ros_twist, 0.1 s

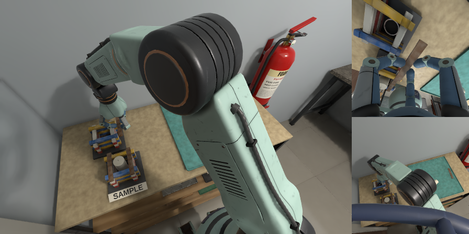R 475 251 1018, -1 0 -100, -2 -100 0, 18, tips 0 -20 133, 13 8 132, -13 8 132. Base. Head -22 51. Camera 43 182 1533, 59 -23 -77, -37 -93 0

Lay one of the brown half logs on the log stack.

twist: {linear: {x: 0.073, y: 0.107, z: -0.077}, angular: {x: -0.01, y: -0.03, z: 0.04}}
gripper: {position: 0.003}
thumb: {thumb_x: 0.000, thumb_y: 0.000, thumb_z: 0.000}
index: {index_x: 0.000, index_y: 0.000, index_z: 0.000}
middle: {middle_x: 0.000, middle_y: 0.000, middle_z: 0.000}
cmd_vel: {linear: {x: 0.000, y: 0.000}, angular: {z: 0.00}}
head: {pan: 0.00, tilt: 0.00}
